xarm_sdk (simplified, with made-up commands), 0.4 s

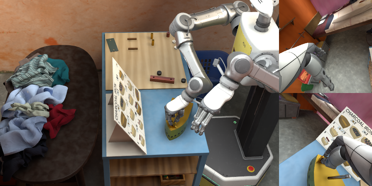R 503 313 108, 0 0 -100, 97 24 0, 0, tips 17 40 134, 18 59 136, 7 48 70, -11 45 61. L 460 602 467, 0 0 -100, -77 -64 0, 104, tips 9 10 133, 25 -112 135, 7 -113 135, -11 -113 131. Base. Camera 796 1433 1446, -8 -70 -71, -100 8 3
right.set_servo_cartesian([502.6, 312.9, 108.3, -180.0, 0.0, 103.7])
right.set_gripper_position(0)
right.move_thumb(16.9, 40.3, 133.9)
right.move_index(17.8, 59.0, 136.0)
right.move_middle(6.6, 47.8, 69.5)
right.move_ring(-11.1, 45.2, 61.0)
left.set_servo_cartesian([460.2, 602.5, 466.9, 179.9, 0.2, -50.3])
left.set_gripper_position(850)
left.move_thumb(8.8, 9.9, 133.1)
left.move_index(24.9, -112.5, 134.8)
left.move_middle(6.5, -112.6, 135.3)
left.move_ring(-11.3, -113.2, 131.3)
base.move(0.0, 0.0, 0.0)

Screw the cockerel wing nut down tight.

right.set_servo_cartesian([501.7, 313.5, 108.3, -180.2, 0.7, 74.5])
right.move_thumb(20.9, 77.6, 113.8)
right.move_index(26.6, 18.4, 111.3)
right.move_middle(6.6, 48.7, 67.5)
right.move_ring(-11.1, 46.2, 60.0)
left.set_servo_cartesian([459.9, 602.9, 466.8, 179.9, 0.2, -50.3])
